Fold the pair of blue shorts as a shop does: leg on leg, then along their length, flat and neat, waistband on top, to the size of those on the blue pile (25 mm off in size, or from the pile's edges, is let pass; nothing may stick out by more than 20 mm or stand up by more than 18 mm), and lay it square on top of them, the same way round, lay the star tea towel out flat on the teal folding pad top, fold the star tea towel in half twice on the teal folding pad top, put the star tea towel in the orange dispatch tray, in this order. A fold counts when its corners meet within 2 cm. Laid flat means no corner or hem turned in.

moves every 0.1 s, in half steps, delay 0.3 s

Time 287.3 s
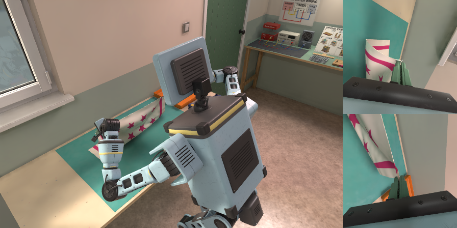C535 R485715610444564552453423544002e591672598 L390715509444564552453423544002e429732424

R527536476496500496500 L527538476494500494500
R525538474494500494500 L527538476494500494500
R524538473494500494500 L527536476494500494500
R525536474494500494500 L527538476496500496500
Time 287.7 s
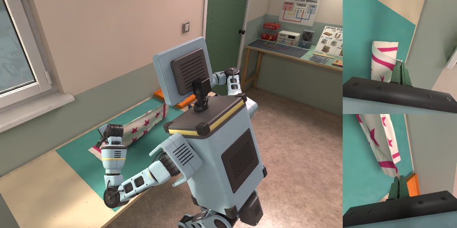C535 R492722605446568550450427546002e595674598 L396722504446568550451426546002e432735418

R527536476494500494500e510506499 L527538476496500496500
R528534477494500494500 L525536474494500494500e522516474
R528534477496500496500 L524538476494500494500
R525538474494500494500 L525540477494500494500
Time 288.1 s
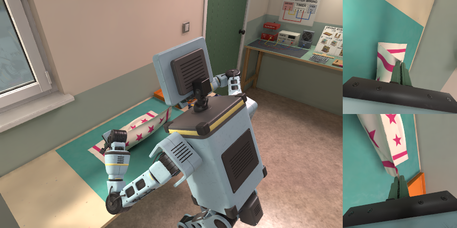C535 R497730599449572547448430549002e597677598 L402730499449571548448430549002e435738411

R525538474496500493500 L528538477494500494500
R525538474496500493500 L529536476494500494500
R525538477496500496500 L528536474494500494500
R525536474496500496500 L528534474494500494500
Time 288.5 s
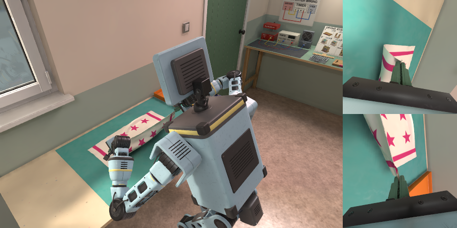C535 R503738594452575544445434552002e600679597 L408739493451575545445434551002e440741405

R525534474494500494500 L527534476494500494500
R527534473494500494500 L527534476496500493500
R528536474494500494500e507508499 L525534474496500493500
R529536476494500494500 L527534473494500494500
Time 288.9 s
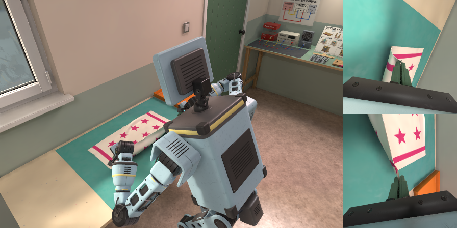C535 R509746589454578542443438553002e601682597 L414746488455579542443438554002e444743399

R527536476493500493500 L528536471494500494500
R528536474493500493500 L528536471494500494500e524506470
R529532473494500494500 L527534473494500494500
R531530471496500496500 L529534473494500494500
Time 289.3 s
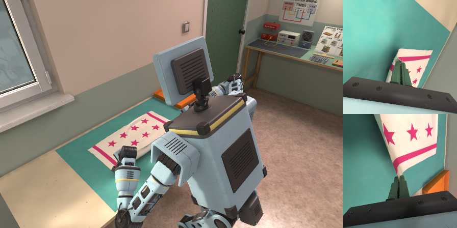C535 R515754583458582539440443556002e602684597 L420753483458582539440443556002e448743392

R528528471496500496500 L529530473494500494500
R522522477496500496500 L522522477
R514514483e496500501 L515514484
R508508491 L507508493499500499500
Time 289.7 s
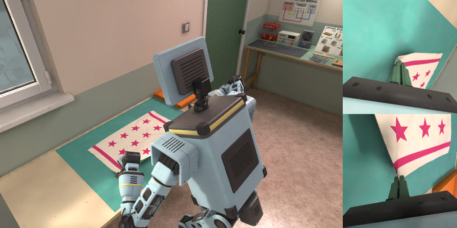C535 R521761578461585535438448558002e604688596 L426761477462585536438447558002e454744386

hold
R500500500
hold
hold
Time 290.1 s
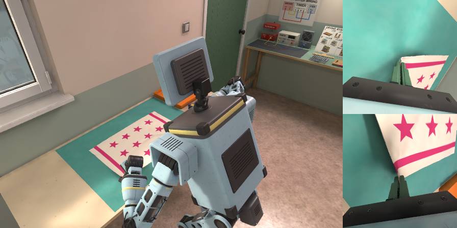C535 R524764574463586534437450559002e604689596 L430765473463586534437450559002e456743382

hold
R500500500500500500515 L500500500500500500507
R500500500500500500507
hold
R500500500500500500495
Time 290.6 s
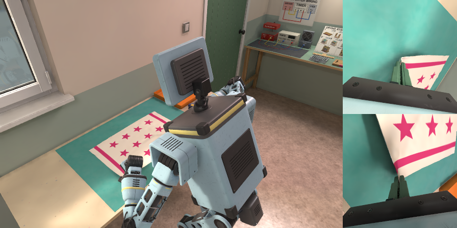C535 R524764574463587534437450559002e604689596 L430765473464587534437450559002e456743382

hold
R500500500500500500495
R500500500500500500496
hold
hold
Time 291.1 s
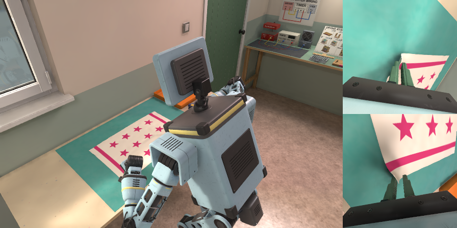C535 R524764574463586534437450559012e604689596 L430765473464587534437450559008e456743382

hold
R500500500500500500517 L501498499500500500516
L504492496
L507488493
hold
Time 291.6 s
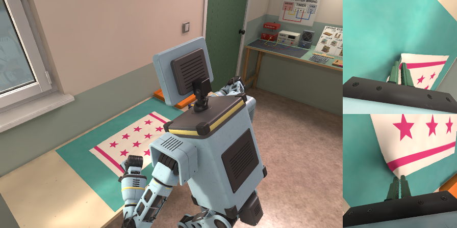C535 R524764574463586534437450559007e604689596 L430765473464587534437450559008e456743382

hold
hold
hold
hold
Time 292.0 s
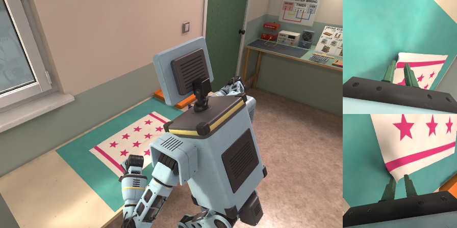C535 R524764574463586534437450559024e604689596 L431763472464587534437450559024e456743381

hold
R500500500500500500495 L500500500500500500496
R499496501499500499500
R499494501499500499495 L500500500500500500496
hold
R500500500500500500495 L500500500500500500496
hold
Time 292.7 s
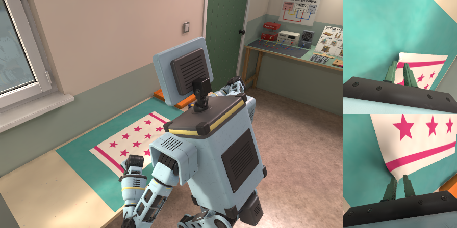C535 R524764574463587533437450559014e604689596 L431763472464587534437450559017e456743381

L500500500500500500497
hold
hold
R501496499493500490522 L501496499491500492520
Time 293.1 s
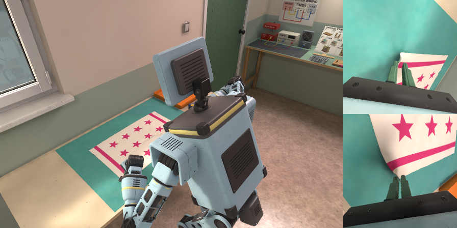C535 R524763574463587533437451559008e604688596 L431763472464587534437450559010e456743381

R504492499487500485500 L503492497484500485500
R503492500490500487500 L501494499489500489500
hold
hold
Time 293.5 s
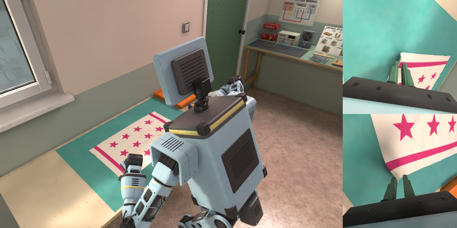C535 R524763574467589530434455561024e604688596 L431762472467589531435455561016e455743383

hold
hold
R499496501497500497503 L499494501497500494503
R500490500493500493509 L500488500493500490510e475490517
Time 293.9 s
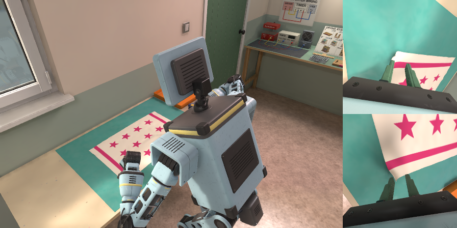C535 R525762574471592528433460562030e603686597 L431762472470591528434459563030e452743386

R500482500486502486500 L503478500486500486500e455478529
R501474499481502482504 L503470500481500482503e442470542
R500462500480500480500 L499460501481500479500e441466546
R496456501481500482500 L496454504483500480503e442462544
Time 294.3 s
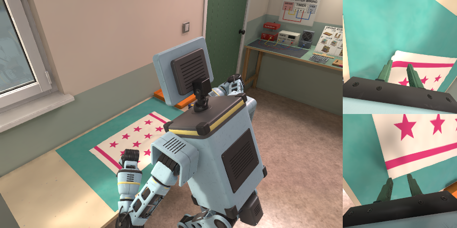C535 R525761574474594524431465564039e603685597 L431760472474594524432465564040e450742388

R493452504486500483500 L493452507484500485500e438444537
R490456507487500485504 L489454509486500486500e438432529
R480462517490500490500 L480456514489500489500e448438527
R472466523493500493500 L475460523494500492500e461450531
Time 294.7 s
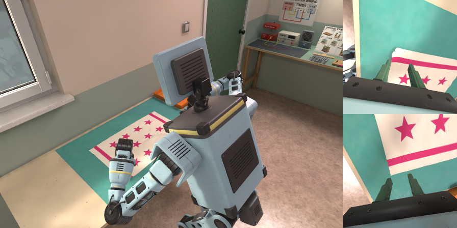C535 R524752574488599511428483568043e600679597 L431751473488599512428483567046e437735397

R472466526494500494500 L472466529496500493500e469458531
R473468524494500494500 L471470527494500494504e472460531
R473470527494500494500 L473470527494500494500e475460531
R473472527494500494503 L476472524496500496500e479462527
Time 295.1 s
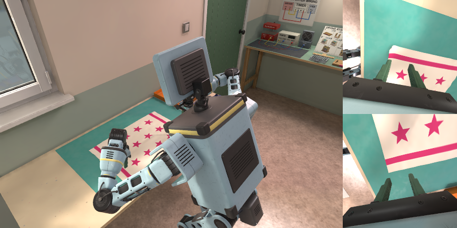C535 R520744578495600505427493568047e596674598 L426742476495600505427493568046e426722404

R479478521 L482476519497500497500
R487486513499500499500 L489486511499500496500e490482513
R494492506 L494494506
hold
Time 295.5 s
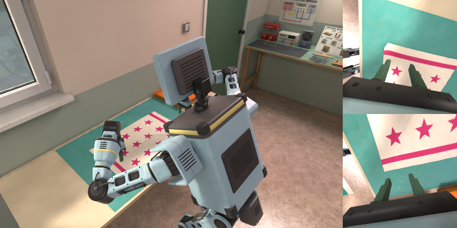C535 R514738583499600500427499569050e590671598 L421736482499600501427499568050e420714410

hold
hold
hold
hold
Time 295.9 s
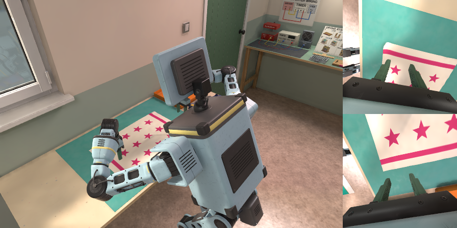C535 R513736584500600500427500569050e588671598 L420735483501600500427500568050e419711412

L501504496503496500500e500494486
L504510490508492497500
L505518480513488493500e508486441
L507524473517484491500
L507526470521480490500
L510528470521480490500
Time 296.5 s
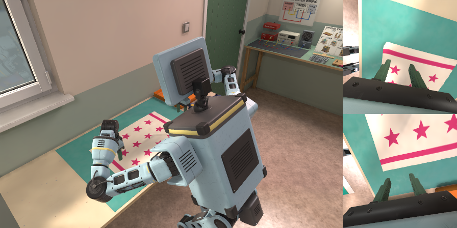C535 R513736584500600500427500569050e589671598 L420736482501600503425499566050e420711409

L510526470521480490500
L510528470521480490500
L510530470521480490500
L510530473521480490500
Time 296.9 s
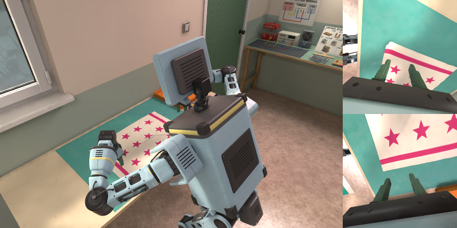C535 R513737584500600500427500569050e588670598 L422741476507598518417496555050e424708392

L513530476521480490500
L517534477521480490500
L517536480521480490500
L514536480521480490500
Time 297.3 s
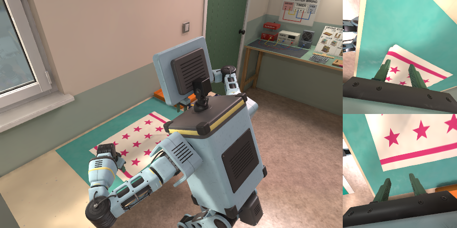C535 R513736584499600500427500569050e589670598 L424748470509594534409494541050e431699375

L514536480521480490500
L514534480521480490500
L510524484517486491500
L504514490511490494500
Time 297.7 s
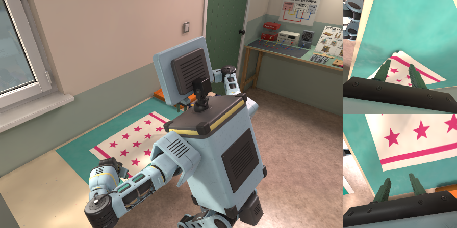C535 R513736584499600500427500569050e589670598 L427755465510587549404496526050e436684366

L501508496
hold
hold
hold
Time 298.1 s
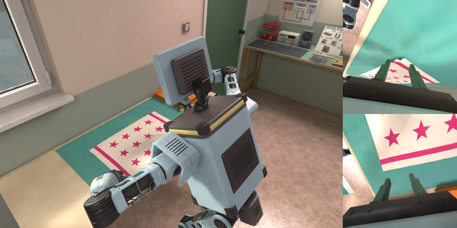C535 R513736584500600500427500569050e589670598 L430761462509579560401499515050e438676365

L500498506494498500496
L501498510489496500500
L502498518480494500500
L499496524472490500496
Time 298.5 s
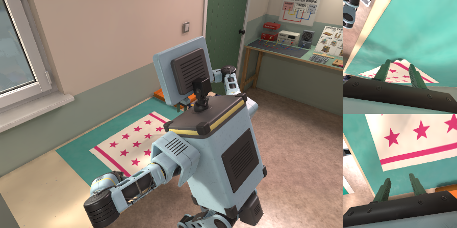C535 R513736584500600500427500569050e588670598 L430761462508579560401500514050e438676365

L499494527469486500500
L496492527467486502496
L497492525467488502500e481620560
L500494525467488502496
